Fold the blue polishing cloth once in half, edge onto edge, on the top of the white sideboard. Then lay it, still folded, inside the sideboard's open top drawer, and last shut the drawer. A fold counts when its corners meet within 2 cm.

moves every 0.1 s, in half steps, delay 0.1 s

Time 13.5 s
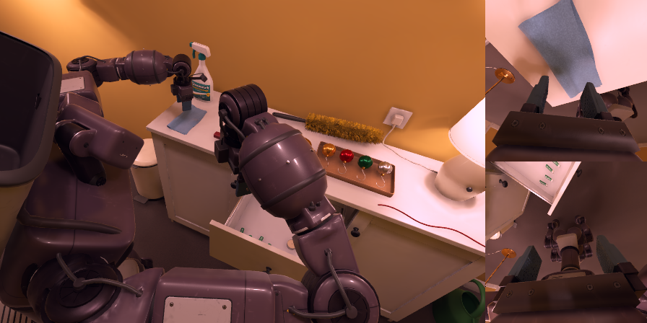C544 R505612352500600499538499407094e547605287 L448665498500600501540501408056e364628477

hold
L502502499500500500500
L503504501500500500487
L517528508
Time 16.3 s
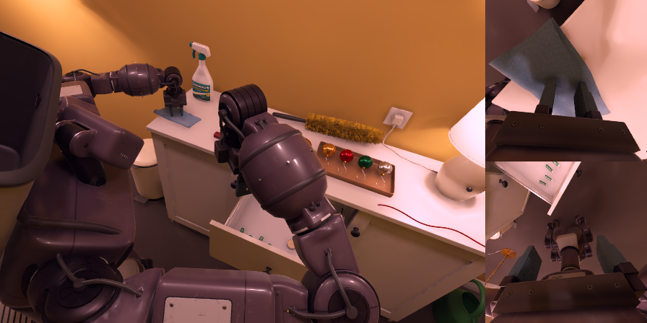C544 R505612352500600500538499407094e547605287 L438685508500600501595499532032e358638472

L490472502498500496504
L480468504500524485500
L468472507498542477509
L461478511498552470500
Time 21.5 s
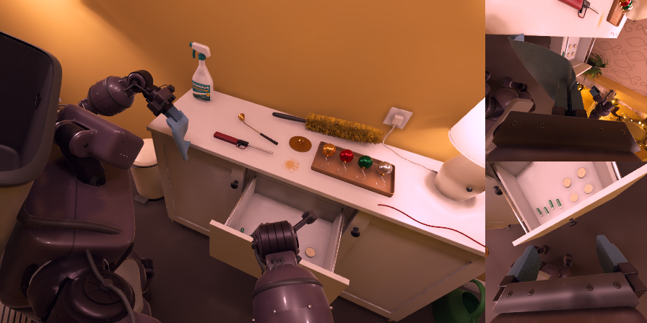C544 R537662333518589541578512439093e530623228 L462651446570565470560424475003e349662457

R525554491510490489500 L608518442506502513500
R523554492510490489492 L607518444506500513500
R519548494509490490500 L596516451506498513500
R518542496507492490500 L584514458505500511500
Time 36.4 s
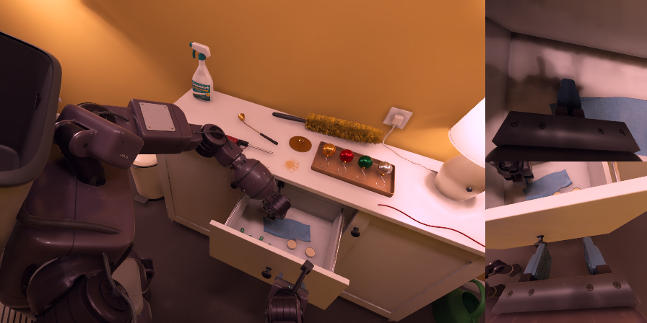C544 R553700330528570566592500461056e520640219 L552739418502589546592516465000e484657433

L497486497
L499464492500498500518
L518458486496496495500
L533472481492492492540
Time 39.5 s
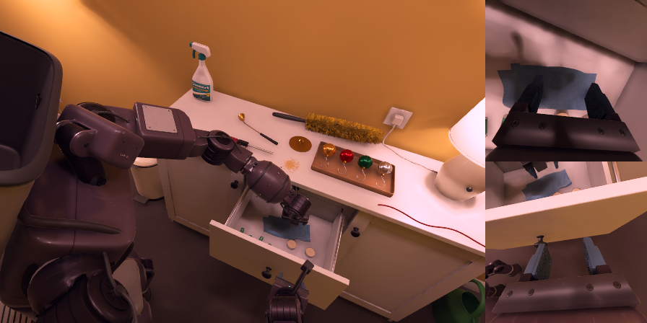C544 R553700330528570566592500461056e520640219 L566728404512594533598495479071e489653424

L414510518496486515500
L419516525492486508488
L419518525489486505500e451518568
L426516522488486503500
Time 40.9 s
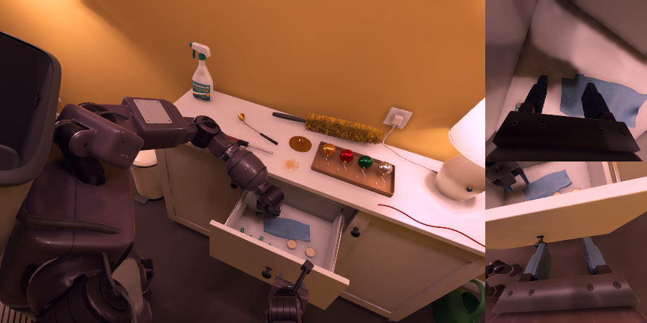C544 R553700330528570566592500461056e520640219 L544732410503597526600500491059e476656444

hold
hold
hold
L505502498501528506504
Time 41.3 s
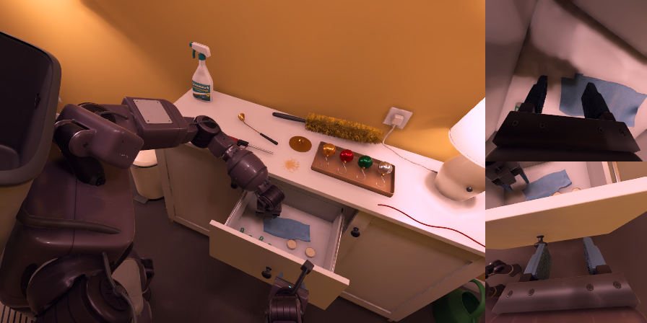C544 R553700330528570566592500461056e520640219 L544732410503597526600499491059e476656444

L512504493501558513508
L516502491502570514500
L514502492505570515512
L516502493504570514500
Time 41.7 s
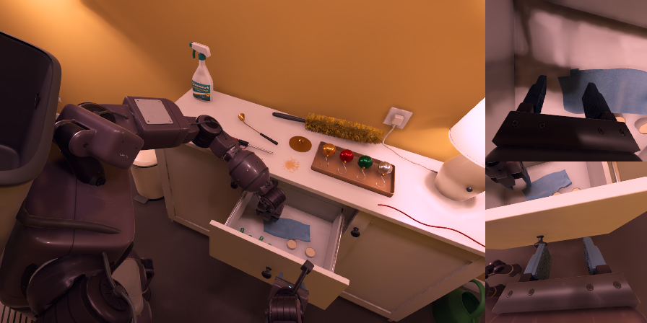C544 R553700330528570566592500461056e520640219 L547733408505597526587508452072e479653442

L516502491502570514505
L515502494502570514500
L514502492502570514503
L514502492503570516500
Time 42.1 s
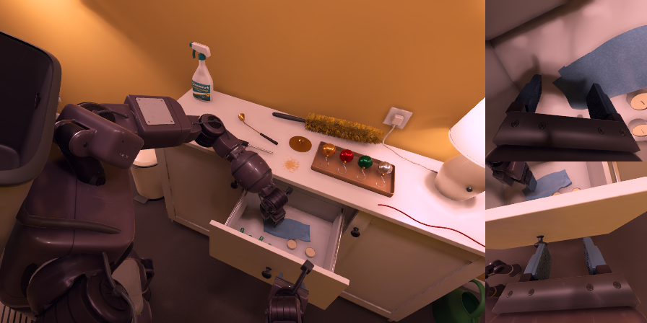C544 R553700330528570566592500461056e520640219 L550733406509597524543518412079e482651440

L515500494502564514500
L509502496501540508500
hold
hold
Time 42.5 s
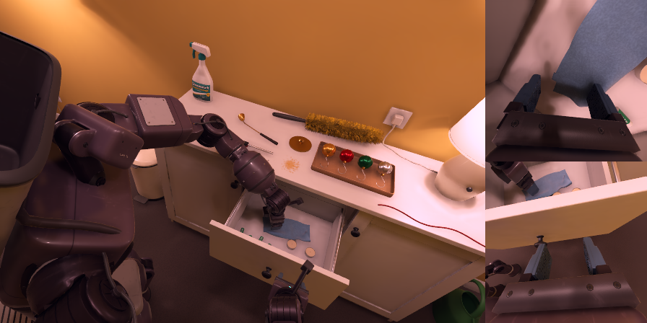C544 R553700330528570566592500461056e520640219 L553734406510597522513521403079e484650438

L500500500500500500500
hold
L500500500499494498495
L510498502500470491500
L520498506503444483490
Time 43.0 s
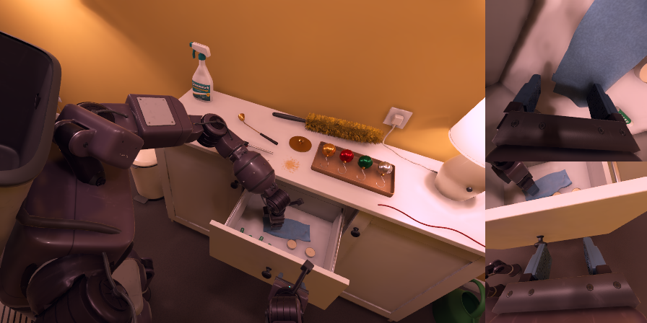C544 R553700330528570566592500461056e520640219 L553733406510597523523521405075e484650438

L525498507505432481500
L523498507504430479495
L523498507501432478500
L523498507504432479495
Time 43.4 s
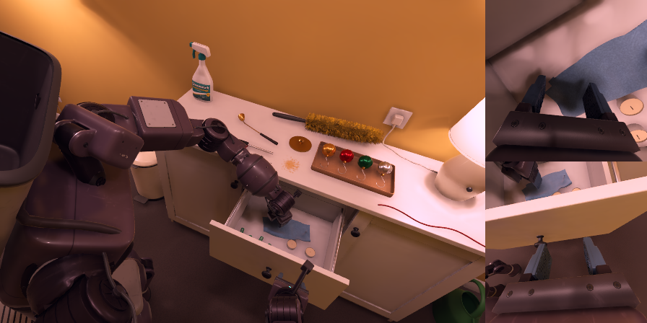C544 R553700330528570566592500461056e520640219 L558733407511595530565517425064e486652432

L523498507504430479500
L523498507504432479497
L522502506503440481500
L519510503502452484500
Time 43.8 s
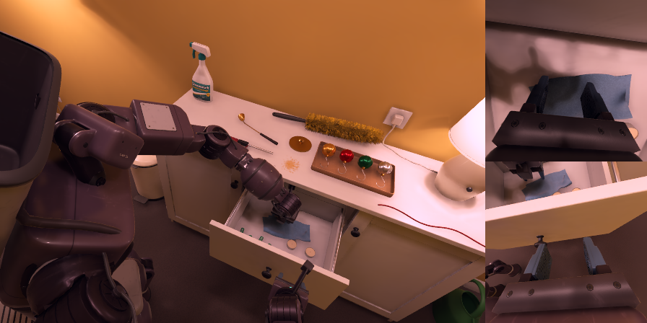C544 R553700330528570566592500461056e520640219 L563733409507593537594505468056e488655424

L515520500500470491500
L510528498
L505528496
L500522500
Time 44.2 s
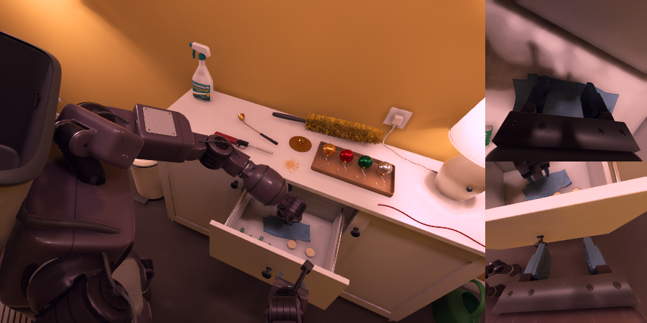C544 R553700330528570566592500461056e520640219 L566737409505592538599501486056e489658416

L495512504502504499500
L487510510502508499500
L477508517500514500500
L468508523501518502500
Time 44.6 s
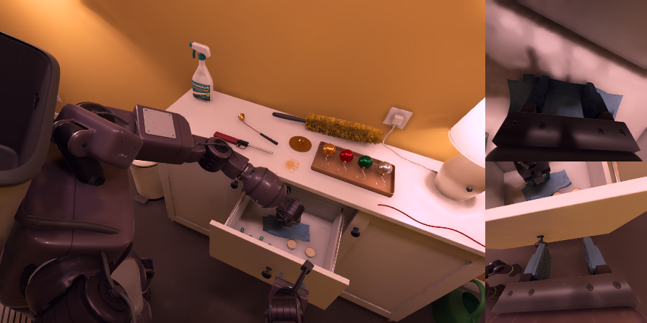C544 R553700330528570566592500461056e520640219 L565739410508592539598499482056e488658421

L465508524503518501500
L466508522503518501500
L471508519501516502500
L478506514501510502500
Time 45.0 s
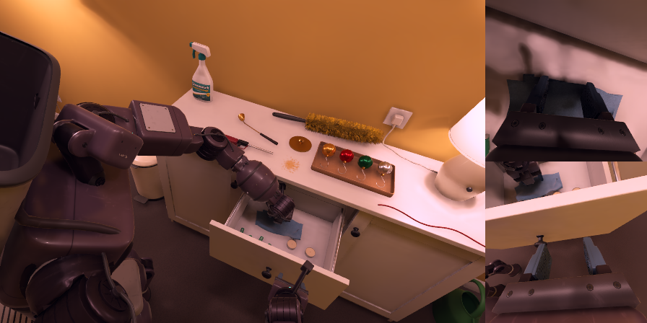C544 R553701330527570566592500461056e520640219 L558739414513591538595499469056e483657433

L487488506501506502500
L497470497501502502496
L516464486496500502500
L534474472491500504489
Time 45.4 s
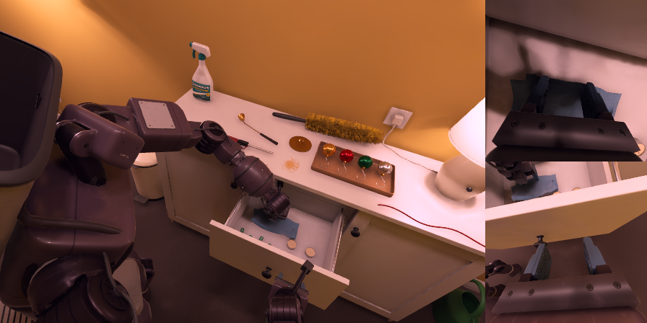C544 R553700330528570566592500461056e520640219 L557735414514592538594500466056e483654436

L547490462485500506500
L558496457484500507495
L562494457483500505500
L557494460483500505500
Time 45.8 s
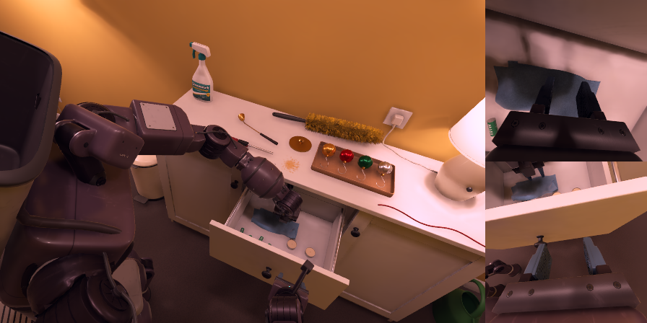C544 R553700330528570566592500461056e520640219 L568732406510596527594500466040e490654421

L534498474
hold
L500502500500500500500
hold
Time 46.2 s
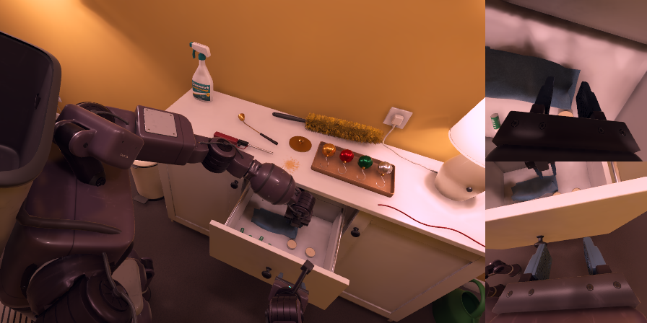C544 R553700330528570566592500461056e520640219 L574731402508597521594500466040e492654413

hold
L501502502
hold
R500504500 L500496500
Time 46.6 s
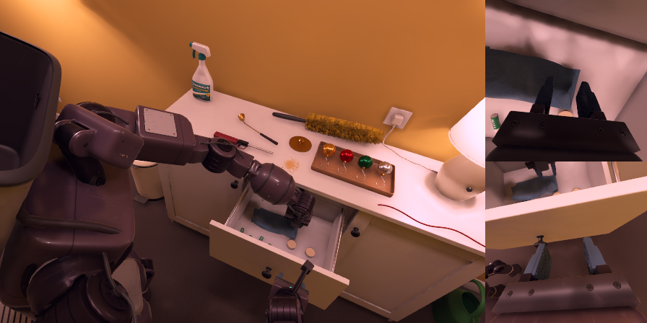C544 R553700330528570566592500461056e520640219 L574732402508597521594500466040e492654412

R500512500e499516498 Le502506523
R497522499499500503500e498532496 L501498502e505514537
R497528499e498540495 Le508518542
R501518502e499536494 L504498500e509514540
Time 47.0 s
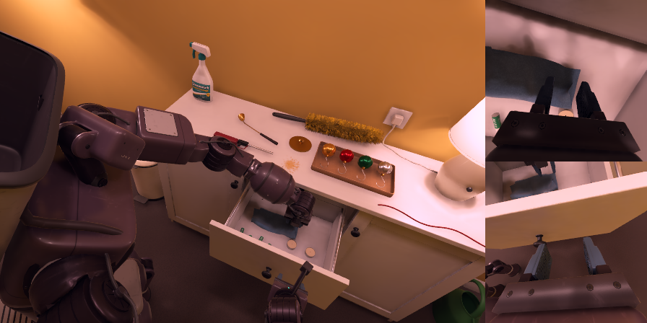C544 R553704330527571565592501461056e519646219 L574732402507597521594500466040e493657419

R501508502e498528496 L502496499e507510530
R503502501501500497500e496520495 L500502500e504508514
R503498501e495510498 L500502500
Re497504499
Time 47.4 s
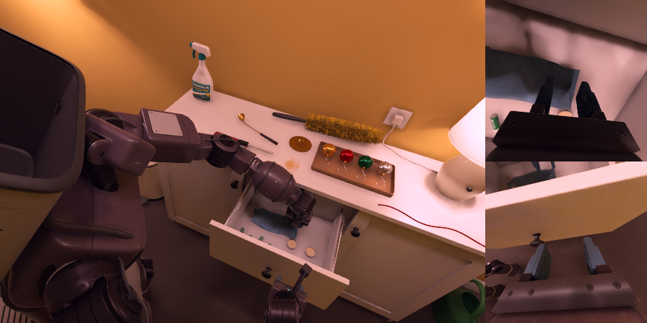C544 R553705330527570566592500461056e519650218 L574732402508597521594500466040e494658423

hold
R500504500
hold
L504508498
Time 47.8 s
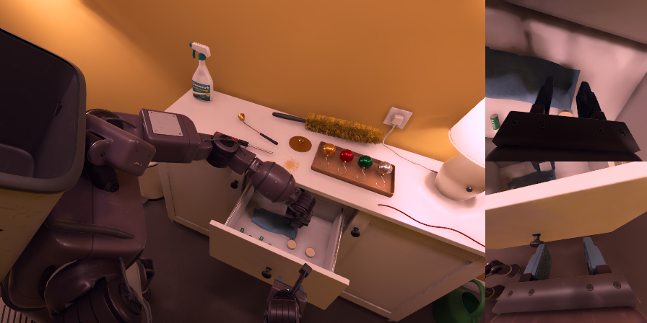C544 R553706330527570566592501461056e519650218 L574732402507597521594500466040e494659423

L509532496500502500500
L511544495
L505534498
L502520499
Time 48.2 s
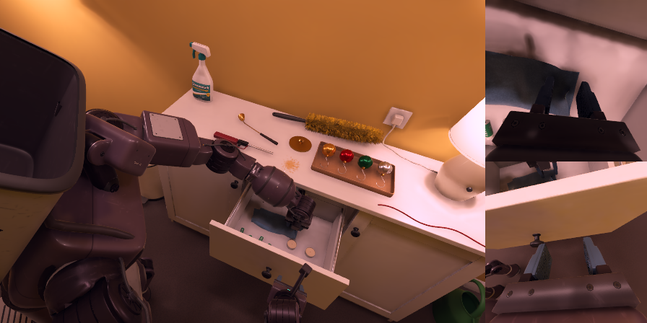C544 R553705330527570566592501461056e519650218 L576739401507597521594500465040e495662415

L499518498
L499514498
hold
hold
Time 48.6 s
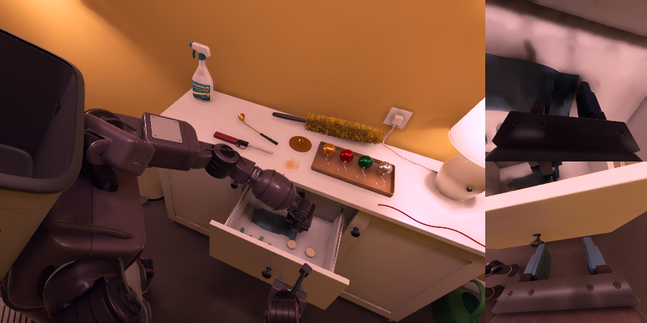C544 R553705330527570566592500461056e519650218 L576740401508597521594500465040e495662413

hold
hold
L498512501499500498490
L500512500499500498478
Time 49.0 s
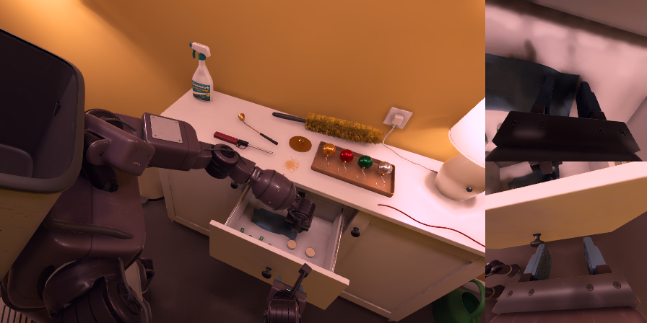C544 R553706330527570566592501461056e519651218 L576740401508597521594500465040e495662414

hold
hold
hold
L500510500
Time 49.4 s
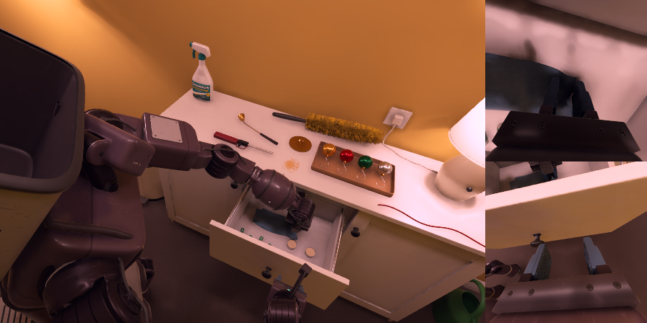C544 R553705330527570566592500461056e519651218 L576740401507597521594500465019e495662413

hold
L498512501500500500491
L498512501500500500491
L500512500499500498497
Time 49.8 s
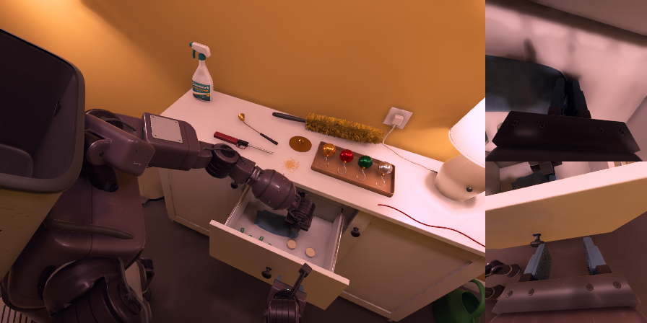C544 R553705330527570566592500461056e519650218 L576740401507598521594500465010e495662414

hold
hold
hold
hold
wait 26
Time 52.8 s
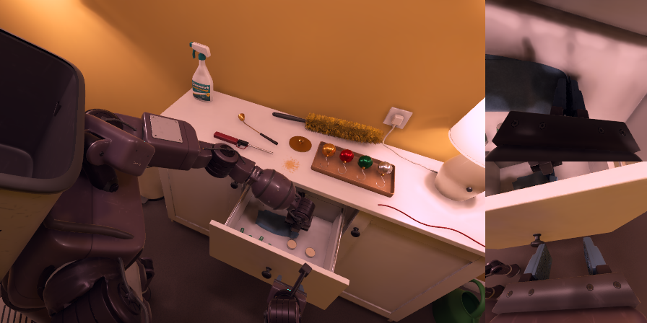C544 R553705330527570566592500461056e519650218 L576740401508598520594500465006e495662414

hold
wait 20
L499510503
L499502503
L498492501
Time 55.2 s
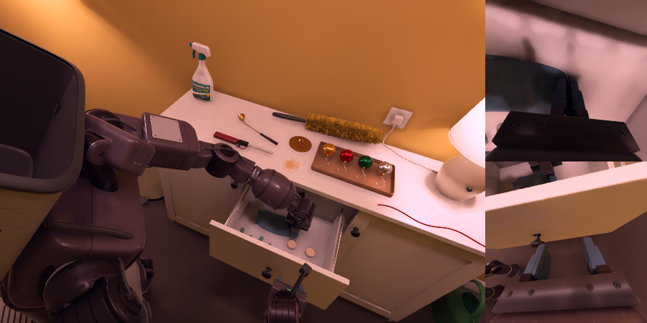C544 R553705330527570566592501461056e519650218 L576739401508598520594500465005e495662415

L496478500502498499495
L493468499
L495478498500500500500
hold
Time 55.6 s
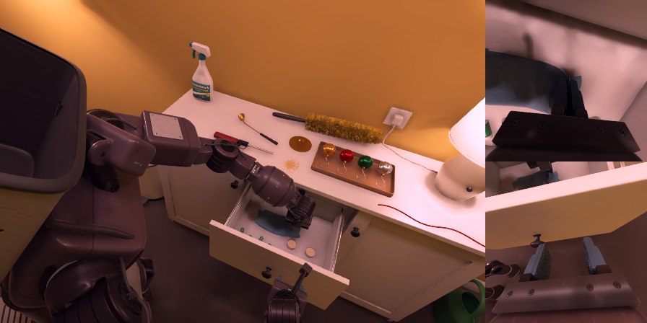C544 R553705330528570566592500461056e519650218 L575734401509597521594499465002e495660420

hold
hold
hold
hold
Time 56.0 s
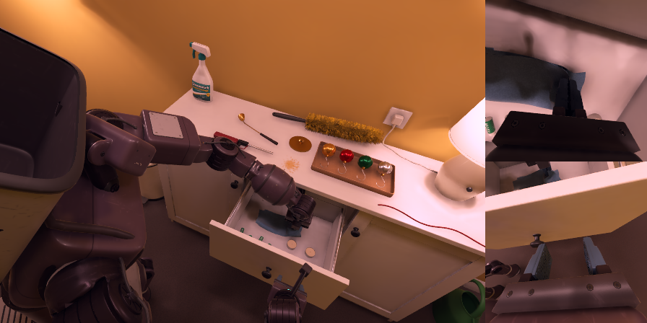C544 R553705330527570566592500461056e519650218 L575734400508597521594500465002e495660420

hold
hold
hold
L498504501
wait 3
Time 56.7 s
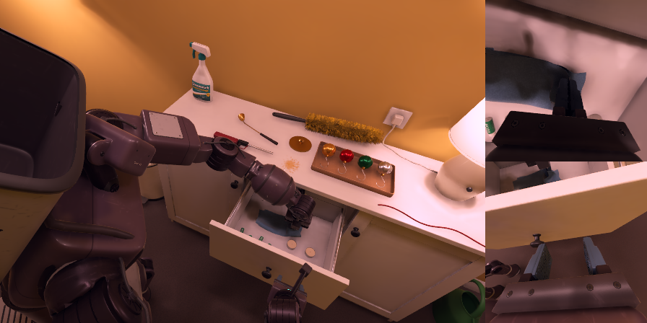C544 R553705330527570566592500461056e519650218 L575735401508597521594500465002e494660420

L516510493498482486500
L532520488496466471500
L540518482495472469500
L544508481495484469500
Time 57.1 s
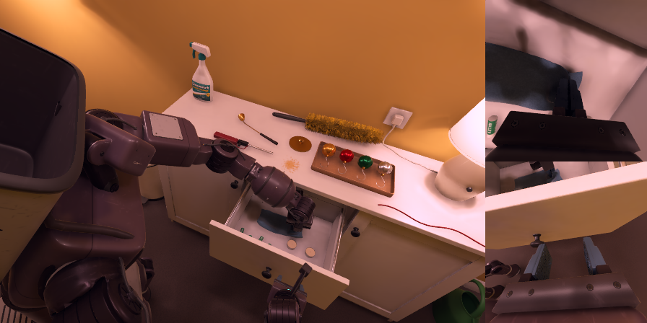C544 R553705330527570566592500461056e519650218 L579737399517596521597487480002e495662416

L546502480496492471500
L545504478495498474500
L547504477495502474500
L543502479496502476500
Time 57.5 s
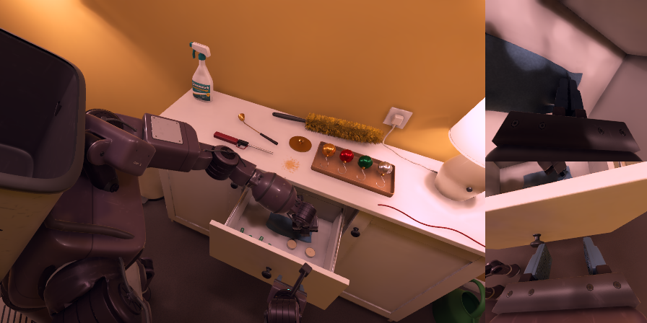C544 R553705330527570566592500461056e519650218 L590738394538591518592465485002e496663409

L527500486498500486500
L508500494499500494500
hold
hold
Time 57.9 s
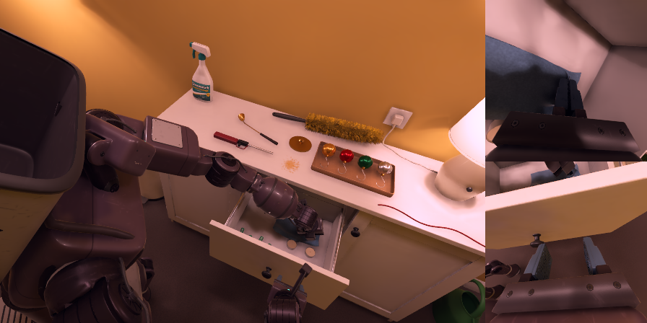C544 R553705330527570566592500461056e519650218 L593738392544588517590458485002e496663406

hold
L503498501500500500516
L503498501500500500526
L504494498
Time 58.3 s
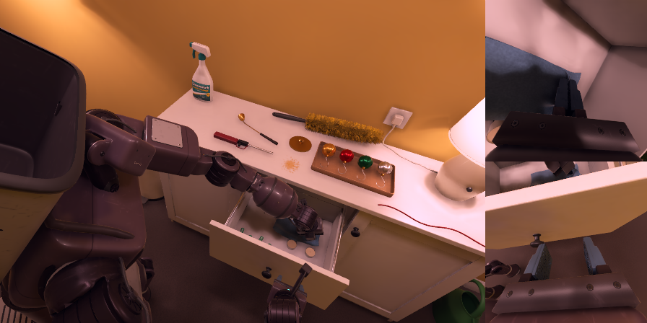C544 R553705330527570566592500461056e519650218 L594737392544588518590458485002e496663405

L505490498499500498531
L508480494499502492500
L506472493497502488517
L499458494496502491500
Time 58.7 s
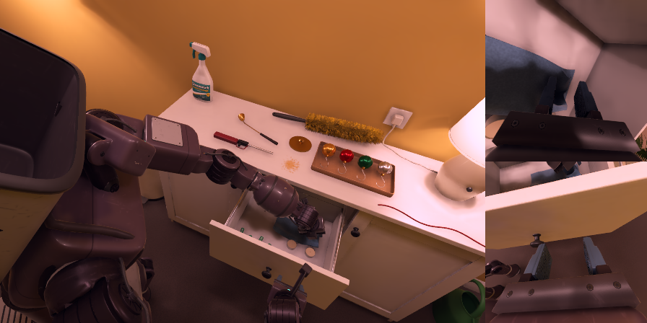C544 R553705330527570566592500461056e519650218 L595733391548586516587454485044e496662410

L489446496499502498512
L470448502505508515500
L451458508510516528512
L444462512514520536500
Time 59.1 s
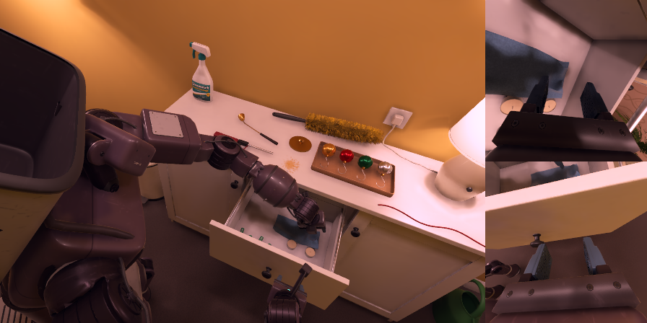C544 R553705330527570566592500461056e519650218 L587721392539590516591465476068e496655422

L439464511514520537512
L441462511513520538500
L444466512512520536500
L466478506508512523500
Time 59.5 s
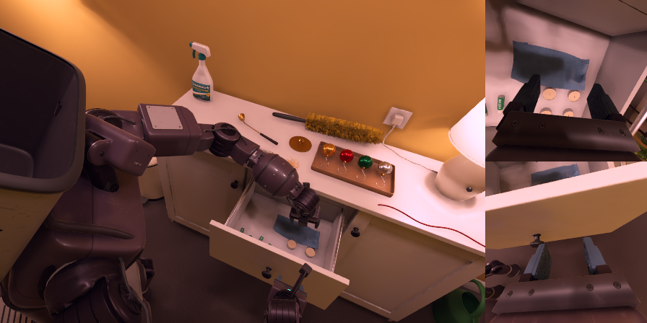C544 R553705330527570566592500461056e519650218 L576714394520596520592489462080e496648429

hold
hold
hold
hold
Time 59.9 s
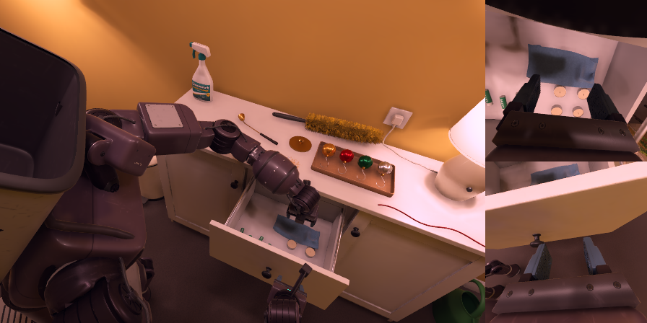C544 R553705330527570566592501461056e519650218 L575714394517596521591493460080e496648429

hold
L500500500
L500498500
hold
hold
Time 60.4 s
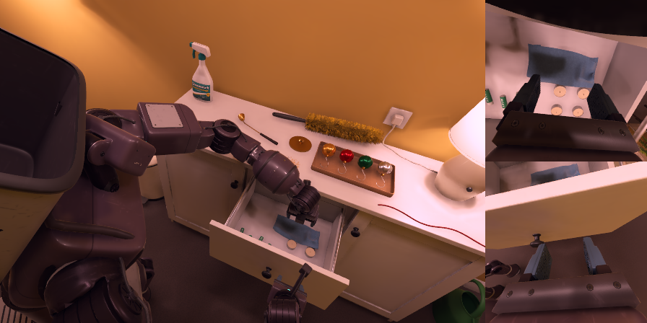C544 R553705330527570566592500461056e519650218 L575713394517596521591493460080e496648429

hold
L485514505503528507500
L467524510505558515503
L461530515505568517500
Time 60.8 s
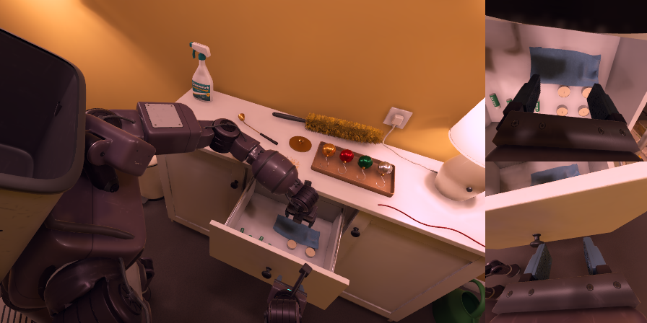C544 R553705330527570566592501461056e519650218 L571716396516597519577500437080e494648432

L462528513505566517505
L461530511505566517500
R500500500 L462528513505568517500
L460528513505568517500
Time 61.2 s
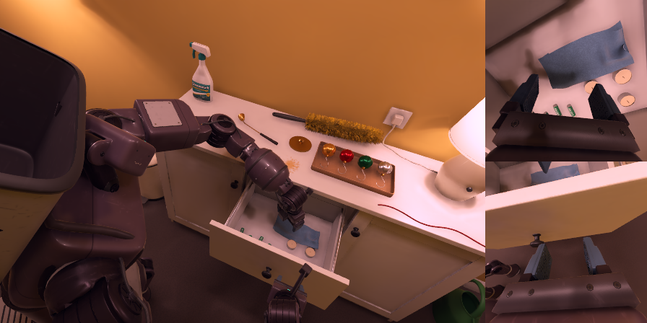C544 R553705330527570566592501461056e519650218 L563722398513598517542510410085e491648438

L462528513507566516503
L462530513507566516500
L462530513505566517500
L462528513505568517500
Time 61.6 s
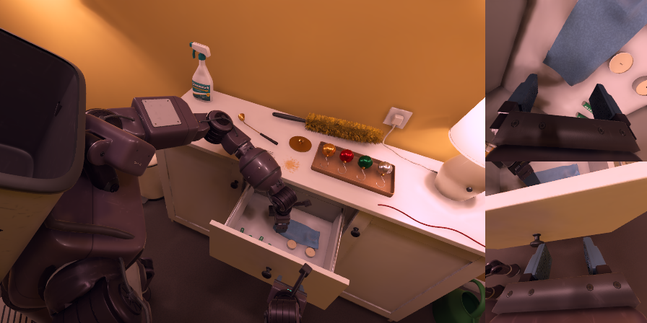C544 R553705330527570566592501461056e519650218 L554729401509598516485517403088e488648443

L464526514505562517500
L477516508504538509500
L492506501502514504500
hold
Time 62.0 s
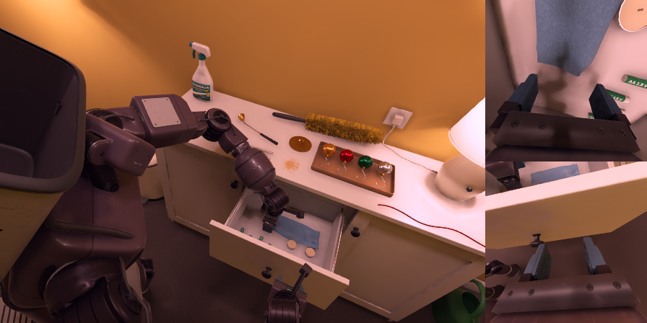C544 R553705330527570566592500461056e519650218 L550732402507598516461518410088e487648445

hold
L507502501497462493488
L513502501495426485475
L515502500495414483500
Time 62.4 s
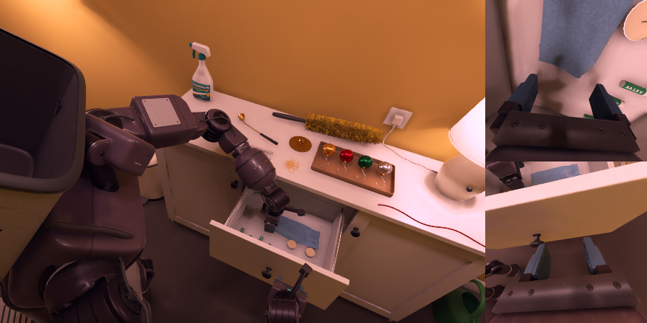C544 R553705330527570566592501461056e519650218 L551732402508598517496517402088e487650444

L514502498495414483461
L513502501495414483500
L513502501495414483469
L515502500495414483500
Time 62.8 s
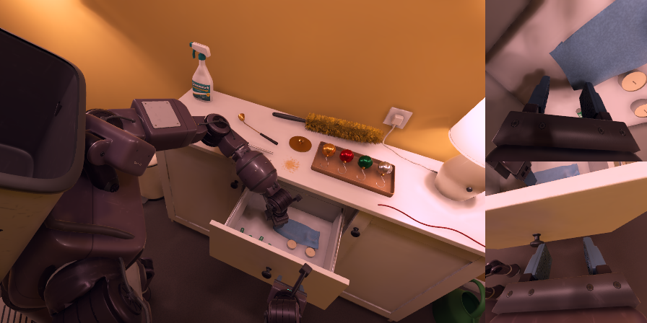C544 R553705330527570566592500461056e519650218 L555733402509598518558509419036e486654442

L513504499493418484491
L511508500494432485500
L507514501498450490500
L504522500499472494500
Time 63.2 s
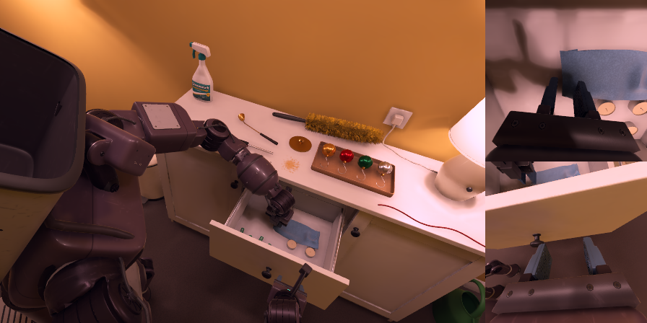C544 R553705330527570566592500461056e519650218 L557735402509598518588500453029e486658440

L502528499
L500526500
L500522500
hold
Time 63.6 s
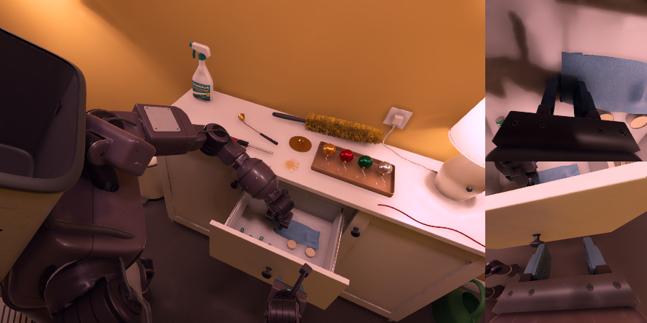C544 R553705330527570566592500461056e519650218 L557739402510598518589500455029e486661438

L498506501
hold
hold
L498506501501500502492
L496506502501500502485
